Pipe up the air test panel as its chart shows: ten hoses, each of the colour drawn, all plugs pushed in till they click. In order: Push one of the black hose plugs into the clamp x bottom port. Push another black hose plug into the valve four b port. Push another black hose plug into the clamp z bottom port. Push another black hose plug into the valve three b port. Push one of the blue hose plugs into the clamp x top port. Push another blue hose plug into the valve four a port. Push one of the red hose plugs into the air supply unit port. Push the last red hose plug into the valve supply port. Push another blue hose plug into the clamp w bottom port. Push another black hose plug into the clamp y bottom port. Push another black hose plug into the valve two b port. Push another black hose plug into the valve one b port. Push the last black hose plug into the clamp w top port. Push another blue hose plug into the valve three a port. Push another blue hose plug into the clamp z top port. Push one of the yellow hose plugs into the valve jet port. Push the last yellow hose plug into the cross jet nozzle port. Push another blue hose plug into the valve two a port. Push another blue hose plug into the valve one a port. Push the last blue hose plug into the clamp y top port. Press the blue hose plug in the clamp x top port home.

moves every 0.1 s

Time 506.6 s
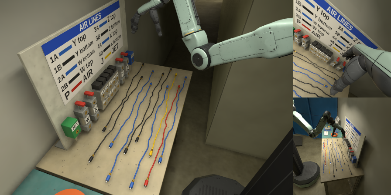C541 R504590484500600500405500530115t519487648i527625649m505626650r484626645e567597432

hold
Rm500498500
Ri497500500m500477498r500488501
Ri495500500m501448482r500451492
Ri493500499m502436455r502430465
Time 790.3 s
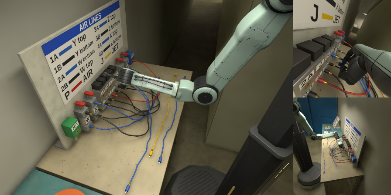C541 R472663468474593527530481593000t522550629i524575631m508554575r486553567e565621405

R491498499499499496500
R483497498498499492500
R481498499498500492500t503513492i502488494m500500501r500499500
R484500501498500494500
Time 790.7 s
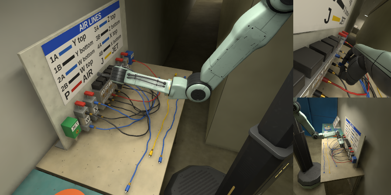C541 R466663468482595525528480594000t522550629i524575631m508554575r486552567e556617406

R489500502t503515491i502486493
R493499502t504516490i503485492
R494499502t504517489i503484492
R494499502t504516491i503486493
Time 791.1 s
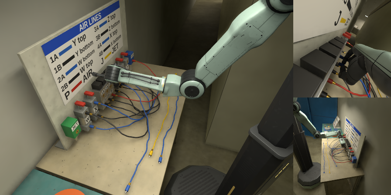C541 R462663468485596524527481594000t521550629i524575631m508554576r486552567e551615408

Rt503512493i501489495m500500499
R497500500t504514492i502487494
Rt504516490i502484492
Rt505518489i503482491
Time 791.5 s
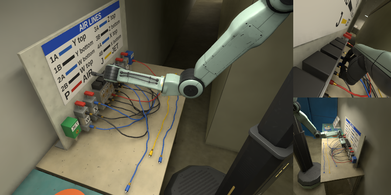C541 R462663469485596524528481594000t520551629i524576631m508554575r486552567e550614408

Rt506521486i504479489m500500501
R497500501500501500500t506523484i505478487
R494499502500504501500
R491499502500505501500
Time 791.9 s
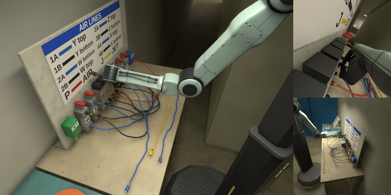C541 R461663469485596525531481593000t520551629i523576631m508554576r486552567e548613408

R491500503500504501500
R492500503
hold
hold
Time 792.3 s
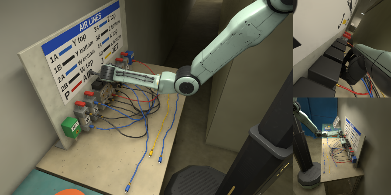C541 R460663470485596525534481592000t519551628i523576631m508554576r486552567e545611409

hold
R498500500t506517489i503482491
R499500499t502506497i501494498
Rt500499500i500500501
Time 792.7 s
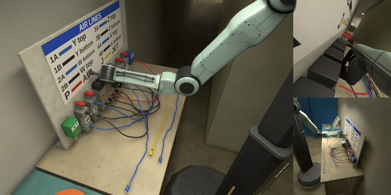C541 R460663470485596525534481592000t519551628i523576631m508554576r486552567e546612409

R499500500i500501500
Rt500499500
Ri500501499
R500500500t500497499i500502499
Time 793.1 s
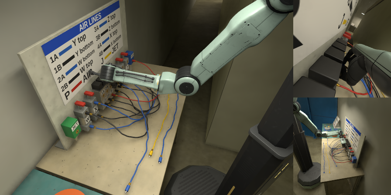C541 R459663470485596525534481592000t518549629i523578631m508554576r486552567e546612409

Rt501490501i499506499m500499504r500499504
Rt502486500m500498508r500499506
Rt503490500i500502500m500498509r500499506
R501499500i500498500m500499508r500499507
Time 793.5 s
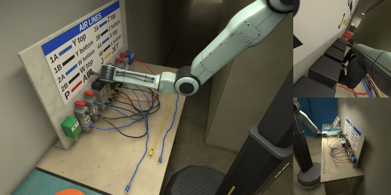C541 R459663469485596525534481592012t521536629i523583631m508552585r486550573e546612409

R503491498m500500505r500499506
R505481494500499500500i501497500m500500503r500498505
R509478484500495501500i500497500m500500502
R513479473500491501500i500497500
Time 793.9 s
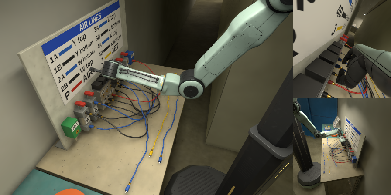C541 R462655464483595524529482594011t522536628i523579631m508552589r486548579e550614407

R513484464499487502500
R512492458498484502500
R511497456498483502500i500499500
R511499457498483502500
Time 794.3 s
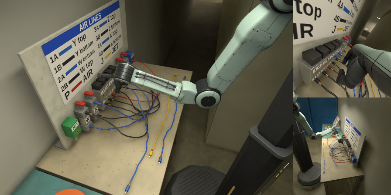C541 R467651448476595518510484598010t522536629i523578631m508552589r486548579e566621401

R510499457497483502500
R509498456497482502500
R509498456497482502500t501500500
R510500456497483502500
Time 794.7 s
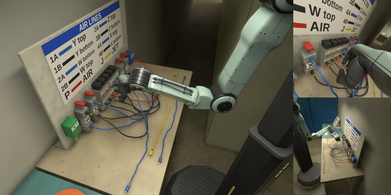C541 R472650426469595506481488597010t522536629i523577631m508552589r486548579e580625397

R509502456496483502500
R509505455496482502500
R509508456496482502500
R509510456496483501500
